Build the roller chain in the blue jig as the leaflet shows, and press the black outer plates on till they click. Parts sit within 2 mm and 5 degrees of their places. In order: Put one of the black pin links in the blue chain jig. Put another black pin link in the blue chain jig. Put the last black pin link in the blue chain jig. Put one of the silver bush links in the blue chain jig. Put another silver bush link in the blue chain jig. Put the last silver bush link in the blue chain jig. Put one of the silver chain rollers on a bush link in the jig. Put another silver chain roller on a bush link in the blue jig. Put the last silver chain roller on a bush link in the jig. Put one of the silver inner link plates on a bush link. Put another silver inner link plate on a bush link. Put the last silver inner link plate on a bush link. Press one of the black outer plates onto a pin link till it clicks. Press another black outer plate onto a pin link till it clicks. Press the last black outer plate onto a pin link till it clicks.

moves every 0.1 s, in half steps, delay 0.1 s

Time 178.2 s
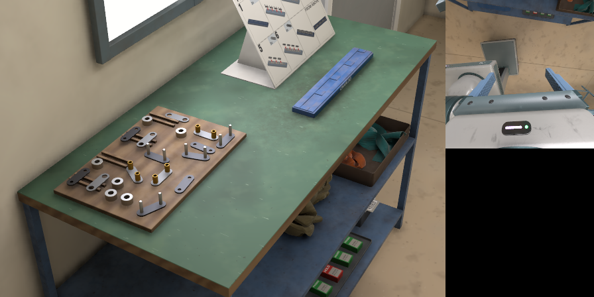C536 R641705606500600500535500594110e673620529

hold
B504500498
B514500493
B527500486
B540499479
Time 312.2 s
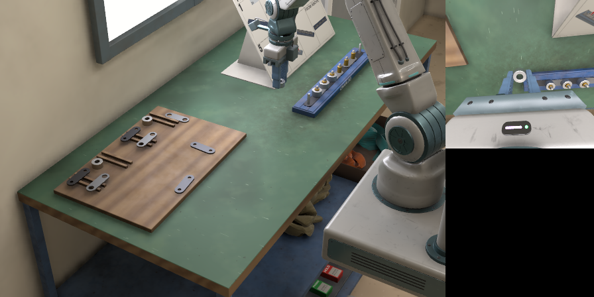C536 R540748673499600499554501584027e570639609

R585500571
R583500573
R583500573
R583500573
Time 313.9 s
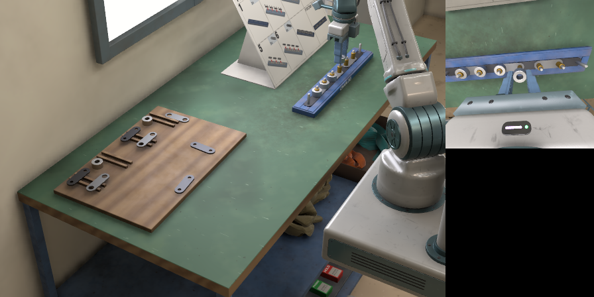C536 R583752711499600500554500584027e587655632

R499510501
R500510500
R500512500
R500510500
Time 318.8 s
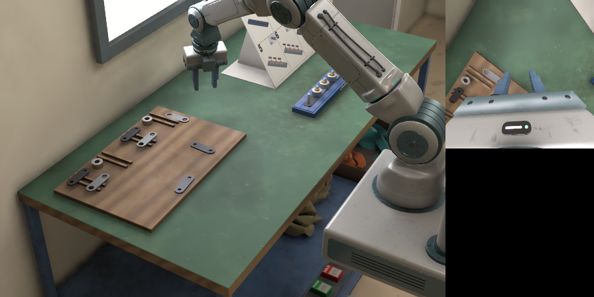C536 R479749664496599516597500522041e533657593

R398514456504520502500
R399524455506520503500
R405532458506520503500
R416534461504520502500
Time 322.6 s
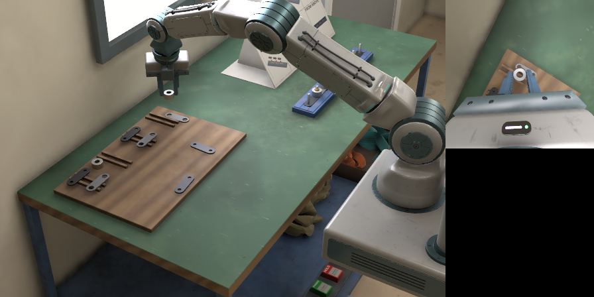C536 R466747660496597522599502512028e530660590

R599500549501480499500
R601500548500480500500
R601500548500482500500
R599500549499482499500e550470530
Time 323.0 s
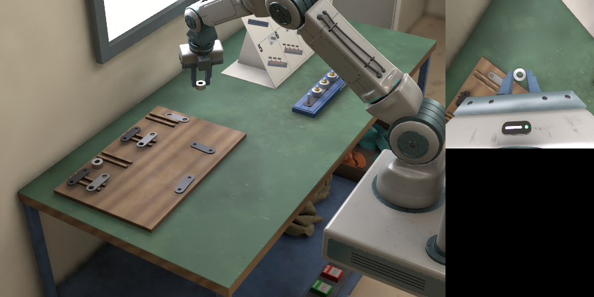C536 R484747669493597522597501525028e538652594

R598500548499482499500
R599500549500482500500
R599500549500482500500
R599500546500480500500
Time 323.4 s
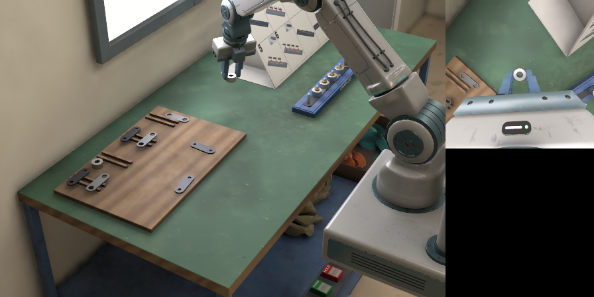C536 R508747681490597521592501540028e553645603

R598498548500480500500
R601500548500482500500
R599500549500482500500
R598500548500482500500
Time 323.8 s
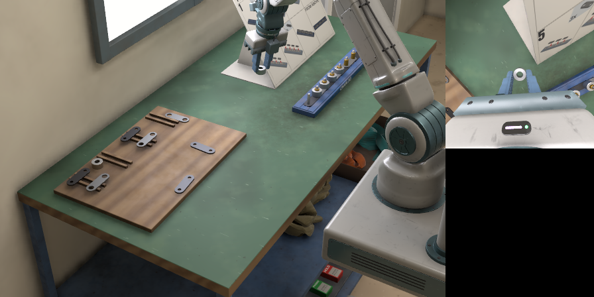C536 R529747691486597519585501552028e566643612

R598500548500482500500
R599500546500480500500
R599500546500480500500
R599500549500482500500
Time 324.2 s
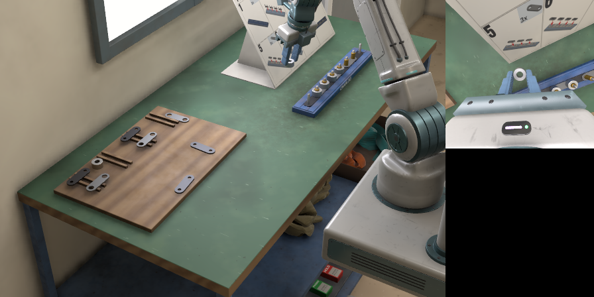C536 R550747702484597517577501564028e579644620

R598500548500482500500
R598500548500480500500
R598502548500480500500
R596506549500482500500
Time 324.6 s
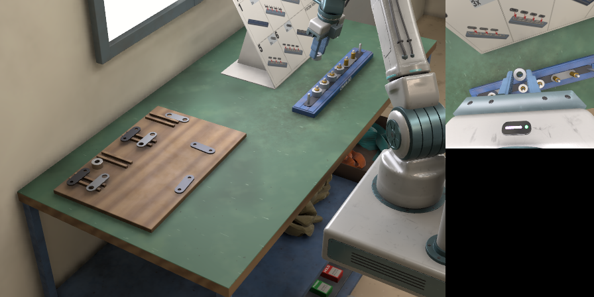C536 R568747711481597516568501573028e588647625

R585512543501482501500
R573516536501482501500
R549514522501486499500
R527510513501492499500
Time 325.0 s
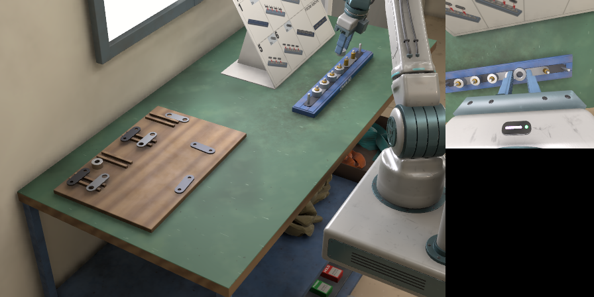C536 R587749720479597513557501582028e600654633

R508502506500496500500
R503500500
hold
hold
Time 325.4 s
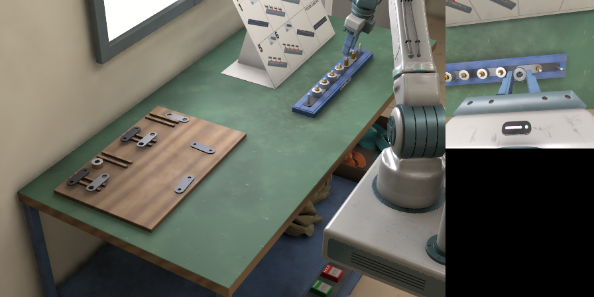C536 R590750722478597513554501584028e602656635

hold
hold
R500500500
R499504501499500499500
R499508501
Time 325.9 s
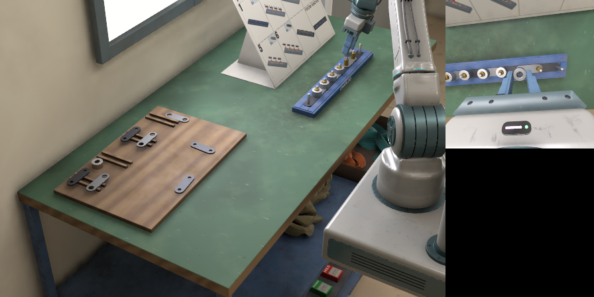C536 R590750722479597512554501584028e602656635

R500510500
R501510499
R500510500
R500508500
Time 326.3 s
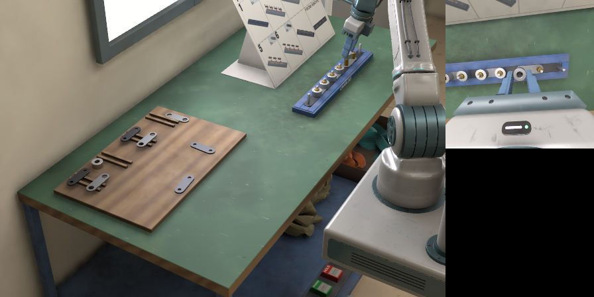C536 R590752722479597512554501584028e602657636

R500506500
R500504500
R500506500
R500508500
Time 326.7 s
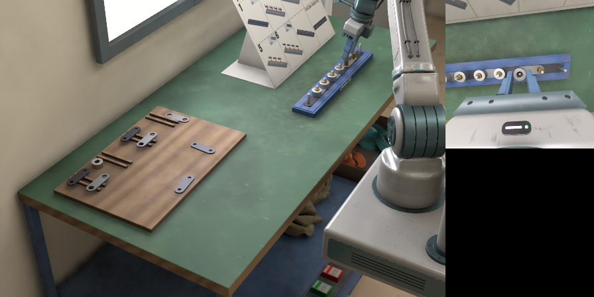C536 R590754722479597512554501584028e602658636

R500510500
R500510500
R499510499
R500512497
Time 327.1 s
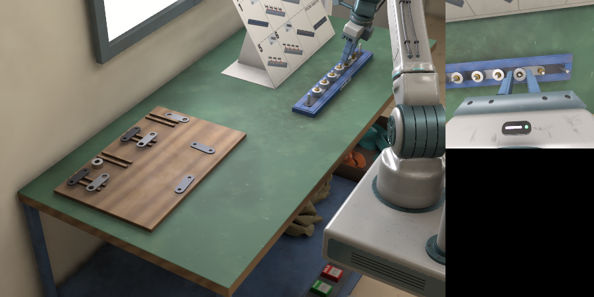C536 R590756722479597512554501584028e602659637

R500512500
R500510500
R500508500
hold
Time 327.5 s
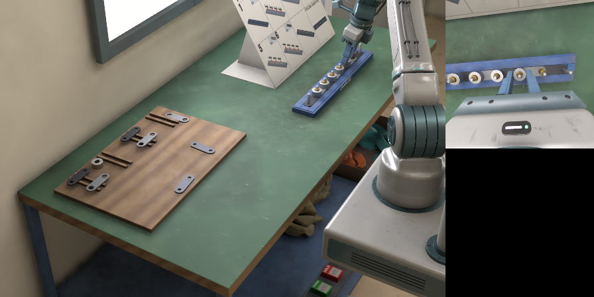C536 R590759722479597512554501584028e602660638

hold
R500500500
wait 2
R500500500501500499515
R500500500501500499512
R500500500500500500500
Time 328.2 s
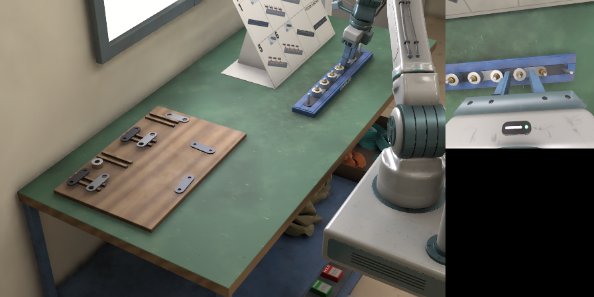C536 R590759722479597513554500584043e602660638

hold
R500496500
R499488499
R497474497500498500500
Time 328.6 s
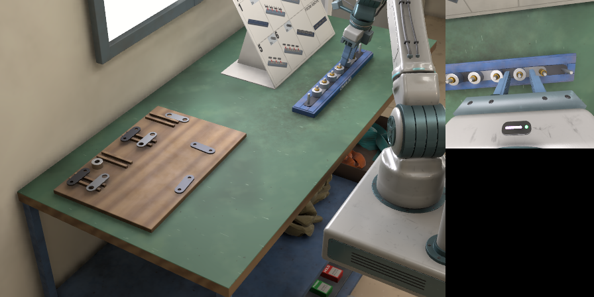C536 R590758722479597512554501584040e602659637

R490458493500496500500
R475456482500492500500
R453468468500486500500
R433482453500482500505
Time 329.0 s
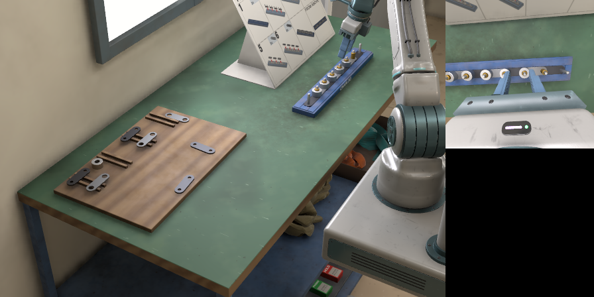C536 R585750718478597511549501587040e600654633

R419492444500482500500e463466469
R411498438500482500500
R407500437500482500497
R410500437499482501500
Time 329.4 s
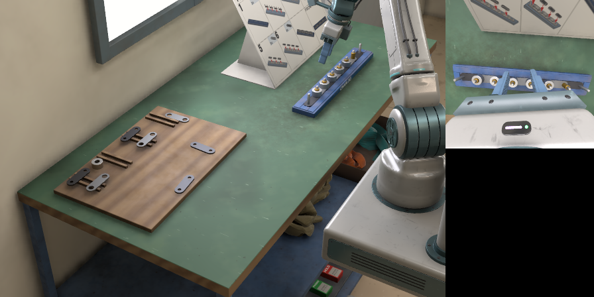C536 R566749706477597509537500593042e592647626

R410500437499482501500
R411500438500482500500
R410500437500482500500
R410500437500482500500
